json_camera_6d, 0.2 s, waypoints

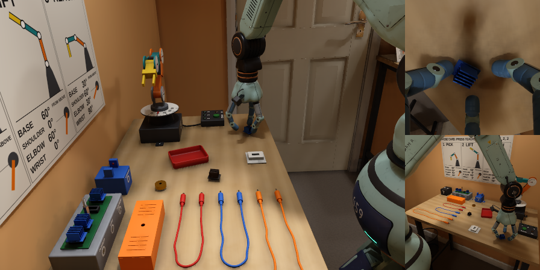R 140 -31 985, 4 89 45, -57 -35 74, 48, tips 0 -32 147, 28 16 147, -27 16 147. Base. Camera 433, -6 -90 -43
{"arm": {"position": [0.140, -0.031, 0.985], "rotation": [-0.821, 0.291, -0.491, -0.569, -0.352, 0.743], "gripper": 0.048, "thumb": [0.000, -0.032, 0.147], "index": [0.028, 0.016, 0.147], "middle": [-0.027, 0.016, 0.147]}, "base": [0.000, 0.000, 0.000]}

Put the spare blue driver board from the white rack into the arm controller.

{"arm": {"position": [0.140, -0.027, 0.985], "rotation": [-0.821, 0.291, -0.492, -0.570, -0.353, 0.742], "gripper": 0.048, "thumb": [0.000, -0.033, 0.147], "index": [0.028, 0.016, 0.146], "middle": [-0.028, 0.016, 0.147]}, "base": [0.000, 0.000, 0.000]}
